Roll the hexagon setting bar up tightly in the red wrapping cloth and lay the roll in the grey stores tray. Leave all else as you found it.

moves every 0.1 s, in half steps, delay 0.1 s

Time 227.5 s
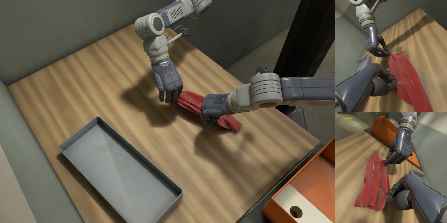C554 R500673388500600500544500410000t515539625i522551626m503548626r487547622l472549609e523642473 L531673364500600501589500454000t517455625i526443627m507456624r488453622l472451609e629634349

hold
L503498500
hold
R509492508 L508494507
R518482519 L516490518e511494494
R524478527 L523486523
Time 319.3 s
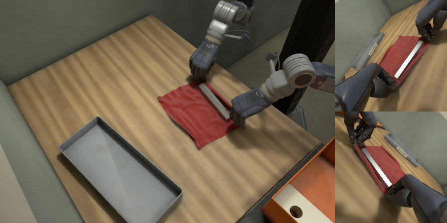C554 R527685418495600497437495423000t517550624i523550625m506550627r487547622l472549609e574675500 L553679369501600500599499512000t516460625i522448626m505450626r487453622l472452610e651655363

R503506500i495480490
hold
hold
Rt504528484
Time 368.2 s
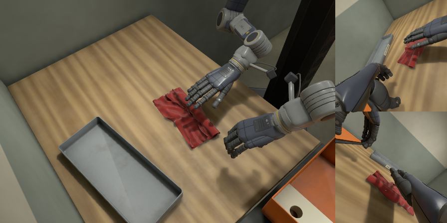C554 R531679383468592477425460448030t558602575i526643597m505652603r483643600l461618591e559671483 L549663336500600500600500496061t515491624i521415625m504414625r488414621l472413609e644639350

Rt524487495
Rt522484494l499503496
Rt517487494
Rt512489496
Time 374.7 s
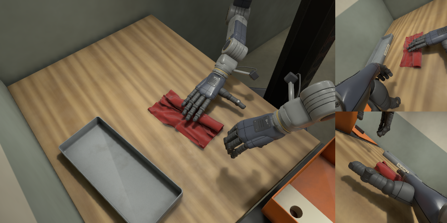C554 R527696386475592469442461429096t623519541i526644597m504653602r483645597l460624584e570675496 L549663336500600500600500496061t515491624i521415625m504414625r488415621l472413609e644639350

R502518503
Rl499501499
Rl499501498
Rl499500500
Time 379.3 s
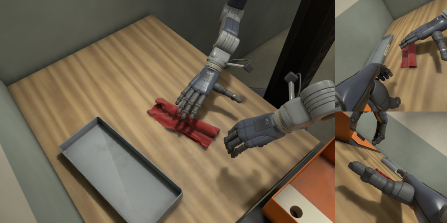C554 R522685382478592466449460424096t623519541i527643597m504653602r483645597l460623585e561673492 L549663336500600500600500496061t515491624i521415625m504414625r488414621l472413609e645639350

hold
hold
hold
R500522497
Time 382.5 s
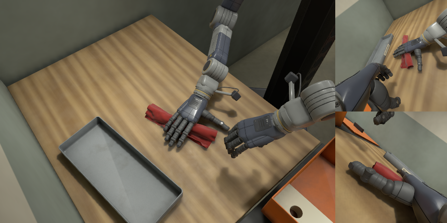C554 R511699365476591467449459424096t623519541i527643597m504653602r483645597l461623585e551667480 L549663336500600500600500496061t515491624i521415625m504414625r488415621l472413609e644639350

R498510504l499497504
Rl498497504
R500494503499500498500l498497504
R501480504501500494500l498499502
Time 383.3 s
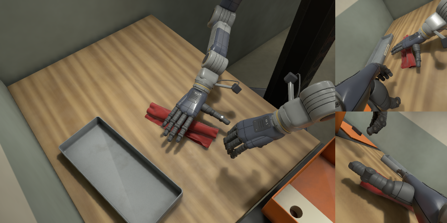C554 R511690366478592467448461424096t623519541i527643597m504653602r483645597l460621588e550666480 L549663336500600500600500496061t515491624i521415625m504414625r488415621l472413609e644639350

Rl500503496
R498498501
R501498504l499503496
R510494515500496500500
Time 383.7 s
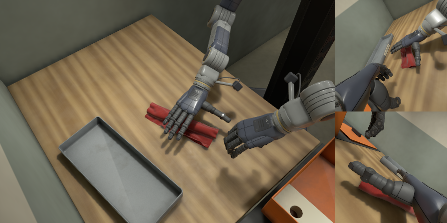C554 R511689366478592467448461424096t623519541i527643597m504653602r483645597l460622587e549666480 L549663336500600500600500496061t515491624i521415625m504414625r488414621l472413609e645639350

R518490526500490500500l499503496
R527486537500484500500l499503496
R529484543498482501500
R524486537500486500500l500502497
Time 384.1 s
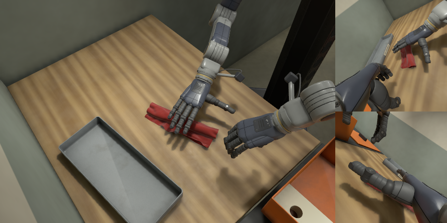C554 R516686372481592465455460420096t623519541i527643597m504653602r483645597l460624585e552668485 L549663336500600500600500496061t515491624i521415625m504414625r488414621l472413609e645639350

R518490526500490500500
R511494514500494500500
Rl500502497
hold
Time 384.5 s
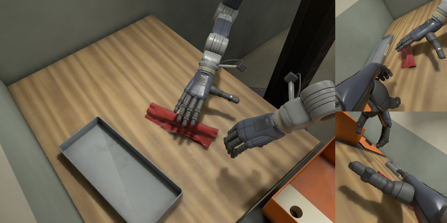C554 R520685377483592464461460417096t623519541i527643597m504653602r483645597l460623585e555670491 L549663336500600500600500496061t515491624i521415625m504414625r488414621l472413609e645639350

R500500503
R501502504
R502518509
R506536513
R504544512
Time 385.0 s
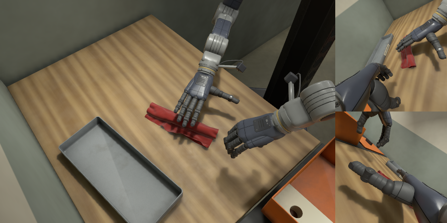C554 R520687377483592464461460417096t623519541i527643597m504653602r483645597l460623585e556671491 L549663336500600500600500496061t515491624i521415625m504414625r488414621l472413609e645639350

R502540509
R501536504
R501534502
R500520503
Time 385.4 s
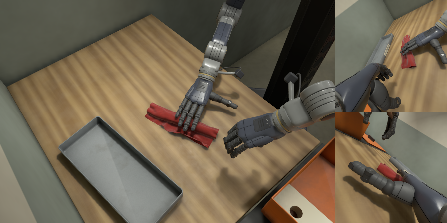C554 R520696379483592464461460417096t623519541i527643597m504653602r483645597l460624585e560672494 L549663336500600500600500496061t515491624i521415625m504414625r488414621l472413609e644639350

Rl499501499
hold
hold
Rl500499502
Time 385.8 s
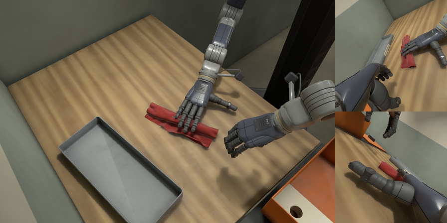C554 R520697379482591463462459417096t623519541i527645595m504653602r483646596l460626581e561673494 L549663336500600500600500496061t515491624i521415625m504414625r488415621l472413609e644639350

R501508502
R499510498
R497512492l500498503
R494512487503504498500
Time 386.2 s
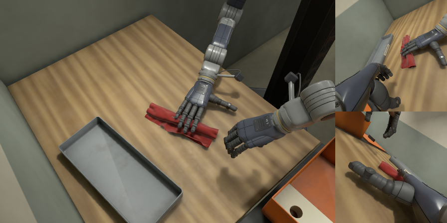C554 R520698378482591463462459418096t623519541i527645595m504653602r483646596l460626581e560672494 L549663336500600500600500496061t515491624i521415625m504414625r488414621l472413609e644639350

R492512481
R489512476503504495500l500498503
R486512473503504495500
R485512471503504495500
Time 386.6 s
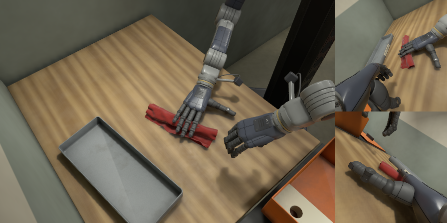C554 R518698374481591463460458419096t623519541i527644596m504653602r483645597l460627580e557671490 L549663336500600500600500496061t515491624i521415625m504414625r488414621l472413609e644639350

R487512470503504495500
R487512470503504495500
R485514471503504495500
R485516471503504495500
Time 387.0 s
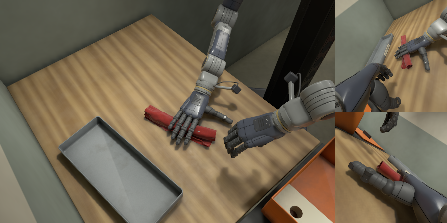C554 R514698367479591464457458420096t623519541i527643597m504653602r483645597l460627580e553668483 L549663336500600500600500496061t515491624i521415625m504414625r488414621l472413609e644639350

R483512472502504496500
R485510474501506494500
R485510474
R487512477501504494500
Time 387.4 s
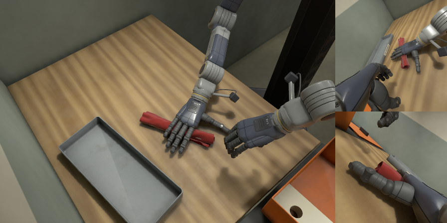C554 R511699360478591465455459421096t623519541i527643597m504653602r483645597l460627580e549665476 L549663336500600500600500496061t515491624i521415625m504414625r488415621l472413609e644639350

R490512485
R493512495
hold
hold
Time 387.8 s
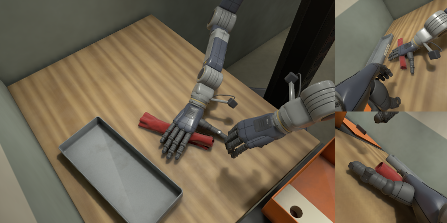C554 R508699355478591466454460421096t623519541i527643597m504653602r483645597l460626581e548662471 L549663336500600500600500496061t515491624i521415625m504414625r488415621l472413609e644639350

hold
hold
R498510504
R497510500
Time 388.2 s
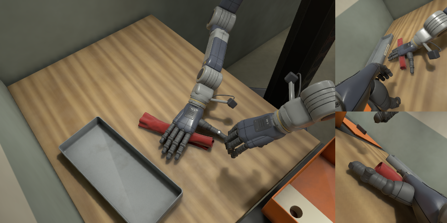C554 R508699355478592466454460421096t623519541i527643597m504653602r483645597l460626581e548662471 L549663336500600500600500496061t515491624i521415625m504414625r488414621l472413609e644639350

R495510497
R491508492
R491508492
R491508492
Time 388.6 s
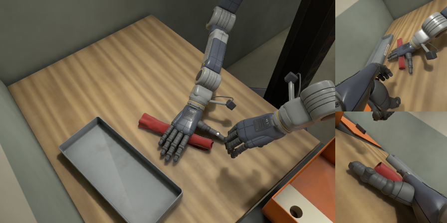C554 R507699353479592466453460421096t623519541i527643597m504653602r483645597l460625583e547660468 L549663336500600500600500496061t515491624i521415625m504414625r488415621l472413609e644639350

hold
R497506500
hold
hold
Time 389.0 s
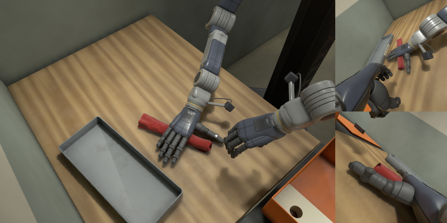C554 R506699352479592466453460421096t623519541i527643597m504653602r483645597l460625583e546660467 L549663336500600500600500496061t515491624i521415625m504414625r488415621l472413609e644639350

hold
R500504503 L502498503
R500484503 L509500508500496500500
R500460503 L517502515500492500500
R502436503500500500500 L525502521500488500500
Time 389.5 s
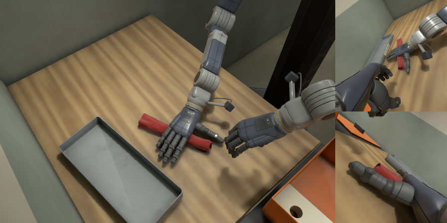C554 R506698352480592466452461421096t623519541i527643597m504653602r483645597l460625583e546659467 L550663337500600500600500498061t515491624i521415625m504414625r488414621l472413609e645640350

R506426508502498499500 L533502525500484500500
R518430519506492498500 L540504532500480500500
R534438534513484497500 L546506535500478500500
R551452552521476494500 L547506537500478500500e538526529
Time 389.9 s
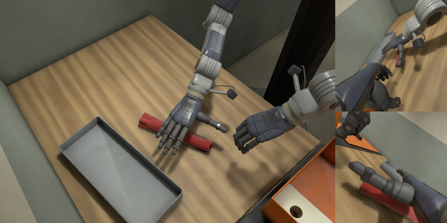C554 R508684354481593467454463419096t623519541i527643597m504653602r483645597l460625583e543658469 L557664342500600500600500510061t515491624i521415625m504414625r488414621l472413609e652645354

R564462565524470491500 L547508537499478498500
R567466569527468492500 L546508535499478498500
R567468569528466491500 L542506533500480500500
R565470566527468492500e478488507 L535504528502484499500
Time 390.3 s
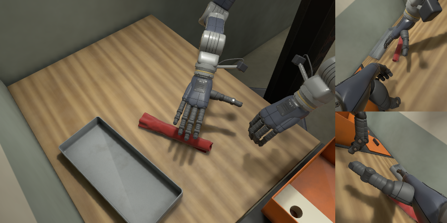C554 R521675367491598481471479407096t623519541i527643597m504653602r483645597l460625583e540659474 L567666349500600499596500527061t515491624i521415625m504414625r488414621l472413609e660652362

R560474560524472491500e478486505 L529504523500486497500
R546478545519478492500 L521504517499490498500
R530486532513486494500 L516502513500494500500
R516492518509492498500
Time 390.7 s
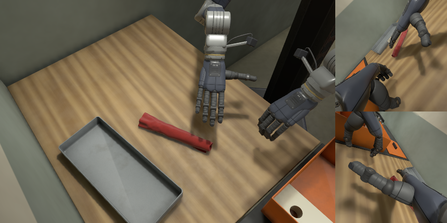C554 R534669380499600497491496400096t623519541i527643597m504653602r483645597l460625583e536657476 L574667354500600499593500538061t515491624i521415625m504414625r488414621l472413609e664656368

hold
R501500502500500500500
hold
hold
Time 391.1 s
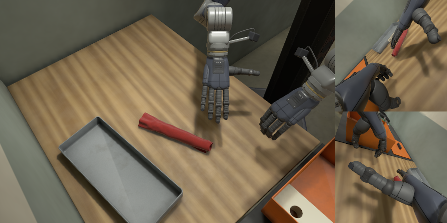C554 R536668382500600500495500400096t623519541i527643597m504653602r483645597l460625583e536656475 L574667355500600500592500539061t515491624i521415625m504414625r488414621l472413609e665657370

Rt497492514i499495505m500498502
Rt481479542i497488513m500487511r501494506l501499502
Rt455472562i495473522m500477517r502485514l504494508
Rt427476562i495472520m499468518r504473520l507489512
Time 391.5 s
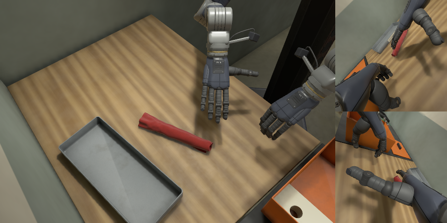C554 R536669382500600500495500400096t619510558i526639602m504649605r483644599l460625583e536656475 L574667355500600500592500539061t515491624i521415625m504414625r488414621l472413609e665657369

Rt412488542m499471513r504476515l509487513
Ri499486506m500480507r503477510l508486512
Ri500492503m500486503r501487505
Rt488501500
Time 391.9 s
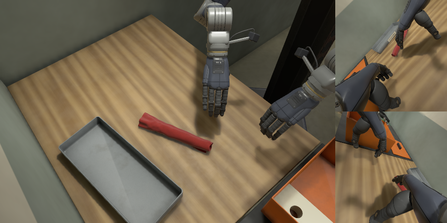C554 R536669382500600500495500400096t527487623i521610622m504614625r487614619l469610598e536656475 L574667355500600500592500539061t515491624i521415625m504414625r488414621l472413609e665657369

Rm500496500l502498501
Rr500499500
Rt499500500
hold
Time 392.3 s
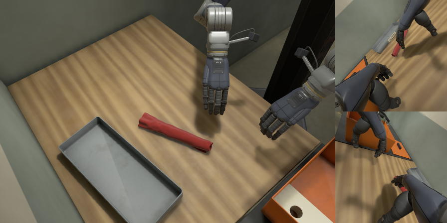C554 R536669382500600500495500400096t516488623i521605624m504606625r487607622l472604602e536656475 L574667355500600500592500539061t515491624i521415625m504414625r488414621l472413609e665657369

B505496502
B514488506
B523480511
R490502503 B531474514
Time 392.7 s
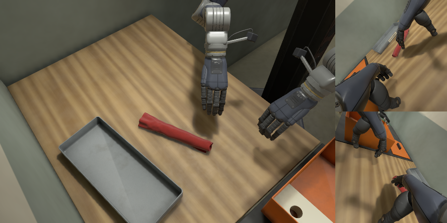C554 R533668381499600500496500400096t515488623i521605624m504606625r487607622l472604602e532656475 L572667354500600500592500540061t515491624i521415625m504414625r488414621l472413609e662657370

B538468517
B543464520
B547461522
B548460522
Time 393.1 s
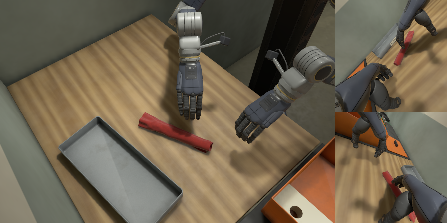C554 R514669377500600500501500400096t515488623i521605624m504606625r487607622l472604602e511656471 L554667352500600500589500545061t515491624i521415625m504414625r488414621l472413609e645657373

B547461522
B544464520
B540467518
R504498502 B534472515
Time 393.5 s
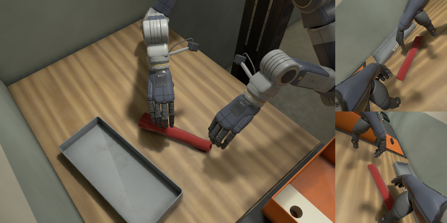C554 R493669371500600500508500400096t515488623i521605624m504606625r487607622l472604602e484656464 L535667349500600500586500551061t515491624i521415625m504414625r488414621l472413609e625657375

B526478512
B517486508
B507494504
hold
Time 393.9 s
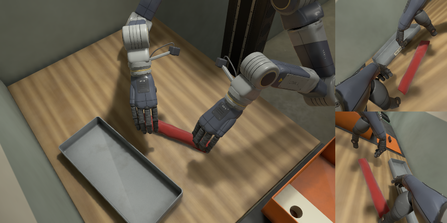C554 R483669367500600500511500401096t515488623i521605624m504606625r487607622l472604602e468656459 L525667346501600500585500553061t515491624i521415625m504414625r488414621l472413609e613657376

hold
hold
hold
hold
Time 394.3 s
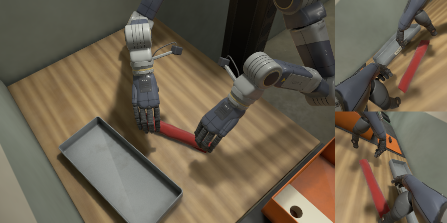C554 R484668367500600500511500401096t515488623i521605624m504606625r487607622l472604602e468656459 L527667346500600500585500553061t515491624i521415625m504414625r488414621l472413609e613657376

L500498503
hold
hold
hold
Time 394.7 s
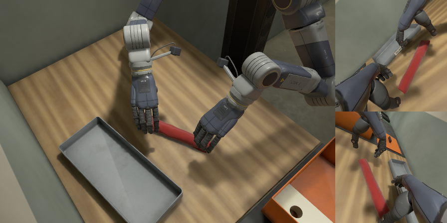C554 R484668367500600500511500401096t515488623i521605624m504606625r487607622l472604602e468656459 L526667346500600500585500553061t515491624i521415625m504414625r488414621l472413609e613657376

hold
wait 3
R507504499t500512502i500488502m500493500r500493500l500495503 L491502507
R514510499500502500500t500517502i500483502m500488500r500488500l500491505 L477508513
R514516499t500516501m500488500r500488500 L468512518
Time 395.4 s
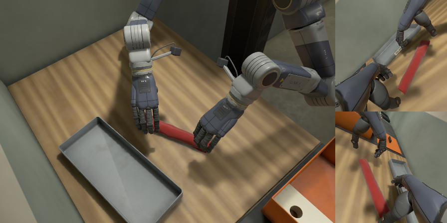C554 R484669367500600500511500401096t515490623i521603624m504605625r487605622l472604602e468656459 L526667347500600500585500553061t515491624i521415625m504414625r488414621l472413609e612657376

R513516497t500504500i500496500m500488500r500489500l501494503 L465514520500502500500
R512520499t500503500i500498500m500495500r500495500 L465518520
R510522500499502498500t500501500i500501500m501500500r500496500l500496502 L466522519
R508524501t500508500i499498500m500501500r500498500l500496502 L476524514
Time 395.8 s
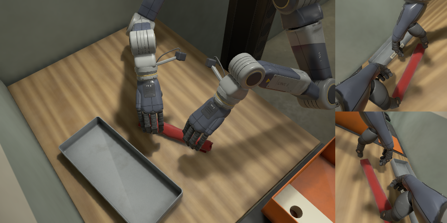C554 R487673366500600500510500401072t515503625i521590626m504590625r487591622l472595607e470658459 L518671350501600500585500553061t515491624i521415625m504414625r488414621l472413609e607658375

R506526501500500500500t500501500i500499500m500498500l500498501 L485528510
R502528503t500506500i500496500m500496500l500498501 L492530506
R500526503t500497500i500500499m500497500 L497532502e506508518
R500522503m500499500 L501530502e509508518
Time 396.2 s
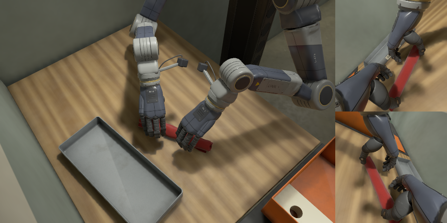C554 R488679366500600500510500400066t515508625i521588626m504589625r488589622l472591609e472660461 L514677352500600500585500553061t515491624i521415625m504414625r488414621l472413609e605661377

R501520502i500502500 L501528502e506510518
R501516502 L500522503
R500512503 L501514502
L500506503
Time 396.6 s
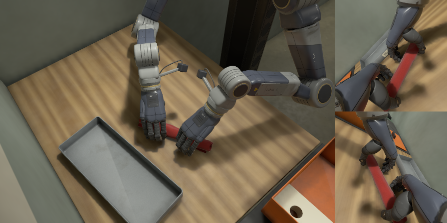C554 R488684366500600500510500400068t515505625i521589625m504588625r488589622l472590609e474662463 L514684352500600500585500553061t515491624i521415625m504414625r488414621l472413609e607663381

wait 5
R501498502
hold
R501498502
hold
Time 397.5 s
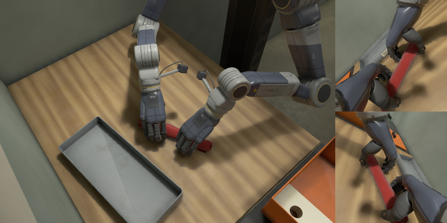C554 R488684366500600500510500400068t515505625i521589625m504588625r488589622l472590609e474662463 L514685352500600500585500553061t515491624i521415625m504414625r488414621l472413609e607663382

hold
Rt500507500i500492500m500492500r500492500l500492500 Lt500491500i500509500m500508500r500509500l500510500
Rt500511500i500488500m500488500r500488500l500488500 Lt500488500i500512500m500512500r500512500l500514500
Ri500489500m500488500r500488500l500489500 Lt500488500i500512500m500512500r500512500l500513500
Rt500510500i500488500m500488500r500488500l500489500 Lt500490500i500512500m500512500r500512500l500513500
Rt500510500i500488500m500488500r500488500l500488500 Lt500491500i500512500m500512500r500512500l500512500
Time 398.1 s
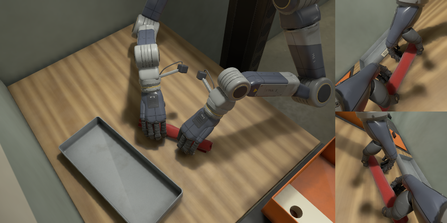C554 R488684366500600500510500400049t515514625i521578626m504578625r488578622l472579609e474662463 L514685352500600500585500553041t515481624i521425625m504425625r488425622l472425609e607663382

Rt500510500i500487500m500488500r500488500l500489500 Lt500490500i500513500m500512500r500511500l501505500
Rt499512500i500487500r500490500l500495500 Lt500493499i500506499m500501500r500505500l501502500
Rt499500499i500498499m500494500r500495500l500495500 Lt501477494i500515496m501504498r500504500l500503500
Rt499511497i500490497m500497499r500494500l500493500 L501500502500502500500t502463488i499523493m501508497r500504500l500505500
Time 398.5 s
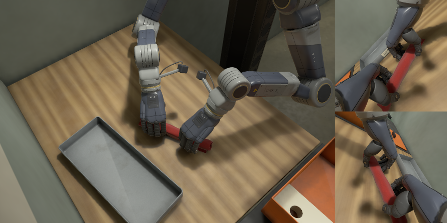C554 R488685366500600500509500400034t517519626i521571627m504564626r487564622l472567609e474662463 L514685352500600500585500553031t516480625i521430627m504437626r488438622l473435609e607663382

Rt500526493i499481495m500493498r500494500l501492500 Lt502461485i499525492m501510496
Rt501539488i499476494m500491497 Lt501465486m500508497
Rt501540486i499474492m500492496 Ll500501500
Rm500493497 Lt499469487
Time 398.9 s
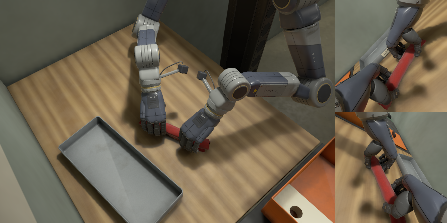C554 R488685366500600500509500400025t520525624i520569626m504559625r487557622l473559609e474662463 L514685352500600500585500553022t520471624i520430626m504438624r488442622l473439609e607663382

Rt498530488 L502498503i500525492m500508497r500501500l500501500
Lt498469487m501509497l500501500
Rt498530488i501475492m501492497r500499500l500499500
R498496501 Lm501509497r500501500l500501500
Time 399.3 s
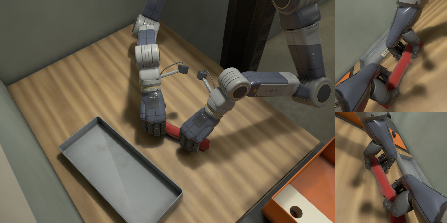C554 R488685366500600500509500400018t521530623i519568626m503559624r488556622l473558609e474662463 L514685352500600500585500553020t521470623i519430626m504438625r488443622l472441609e607663382

Rt498529488
R500496503t497528489r500499500 L504498502i501526492
Ri499476493
R498498504t496527490
